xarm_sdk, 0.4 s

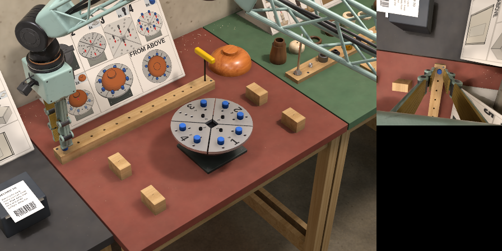R 748 710 78, 0 0 -100, 99 17 0, 29. Camera -531 977 1192, 67 -34 -65, -47 -88 -3
arm.set_servo_cartesian([747.9, 710.2, 78.3, 180.0, 0.1, 99.6])
arm.set_gripper_position(139)

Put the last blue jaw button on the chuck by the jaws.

arm.set_servo_cartesian([748.9, 709.2, 64.6, 179.9, 0.0, 99.6])
